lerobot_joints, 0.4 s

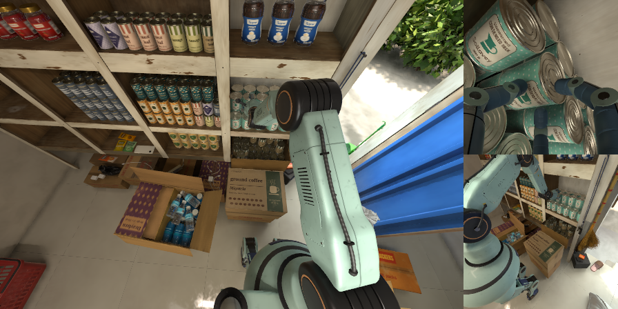R joints -12 52 88 13 -35 51, 757 141 489, 92 8 -38, 26 -85 46, 38, tips 0 -27 147, 23 14 147, -23 14 147. Torso joints 288. Base. Camera 40 213 1079, 52 2 -85, 4 -100 0
{"j1.pos": -12.4, "j2.pos": 51.7, "j3.pos": 88.2, "j4.pos": 13.3, "j5.pos": -35.5, "j6.pos": 50.8, "grip.pos": 27, "thumb_x.pos": 0.0, "thumb_y.pos": -26.6, "thumb_z.pos": 146.6, "index_x.pos": 23.4, "index_y.pos": 13.6, "index_z.pos": 146.6, "middle_x.pos": -23.3, "middle_y.pos": 13.6, "middle_z.pos": 146.8, "t1.pos": 288.0, "forward.pos": 0.0, "left.pos": 0.0, "turn_left.pos": 0.0}

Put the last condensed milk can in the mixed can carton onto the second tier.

{"j1.pos": -12.8, "j2.pos": 49.2, "j3.pos": 93.9, "j4.pos": 13.0, "j5.pos": -38.6, "j6.pos": 51.5, "grip.pos": 27, "thumb_x.pos": 0.0, "thumb_y.pos": -26.7, "thumb_z.pos": 147.1, "index_x.pos": 23.7, "index_y.pos": 13.8, "index_z.pos": 146.7, "middle_x.pos": -23.1, "middle_y.pos": 13.4, "middle_z.pos": 146.8, "t1.pos": 288.0, "forward.pos": 0.2, "left.pos": -0.1, "turn_left.pos": 0.0}
